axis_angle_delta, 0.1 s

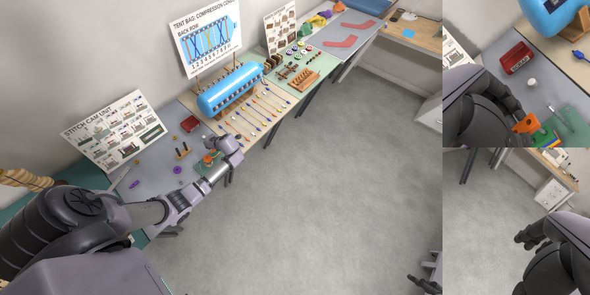R 455 -425 329, 0 0 -100, 100 0 0, 96, tips 15 -12 123, 26 105 124, 5 106 125, -16 106 122, -40 102 103. L 482 367 124, 0 0 -100, -5 -100 0, 13, tips 16 -31 124, 22 -60 125, 5 -59 125, -12 -43 55, -28 -40 51. Base. Head 45 62. Camera 205 45 916, 33 33 -88, 71 -71 0

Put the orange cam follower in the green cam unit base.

left position: 0.0 0.0 -0.2; rotation: -0.19 0.57 -0.80 0.9; gripper: 0.0; thumb: 0.1 -1.1 -0.3; index: 0.0 0.5 -0.1; middle: 0.0 0.6 -0.2; ring: 0.0 0.0 0.0; little: 0.0 0.0 0.0
base: 0.0 0.0 0.0
head: 0.1 -0.2
